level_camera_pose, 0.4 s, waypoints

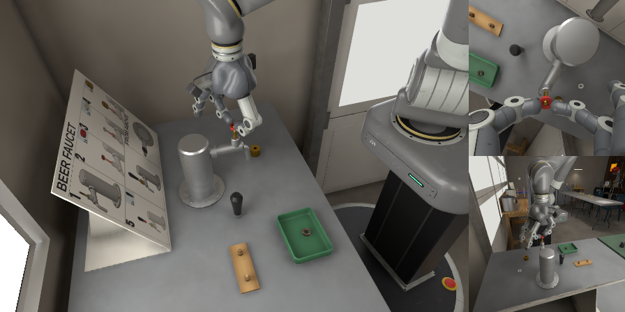R -29 482 590, 0 100 0, -64 0 77, 12, tips 0 -20 158, 30 101 173, 0 15 160, -30 100 173. Camera 678, -4 70 71, 100 6 0
R493621397500600500436500577012t500500500i500500500m500500500r500500500

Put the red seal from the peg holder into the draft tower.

R493626397500600500436500577000t500504498m500495497
